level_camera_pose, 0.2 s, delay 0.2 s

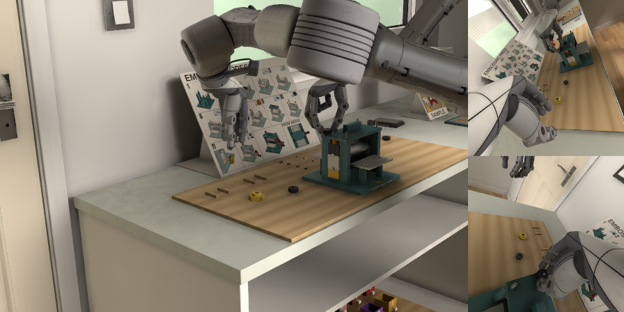R 214 365 1431, 1 100 0, -100 1 3, 16, tips 16 35 134, 25 67 135, 6 66 135, -11 47 60. L -9 323 1187, 0 100 0, -27 0 -96, 29, tips 15 -28 134, 25 -74 135, 7 -74 135, -12 -74 131. Base. Camera 1281, -1 29 96, 100 3 0
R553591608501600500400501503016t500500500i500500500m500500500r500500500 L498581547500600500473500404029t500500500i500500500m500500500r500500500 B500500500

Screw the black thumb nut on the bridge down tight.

R553591607500600500437500578001t500513496i499492497m500494497 L498581546t500499500i500499500m500499500
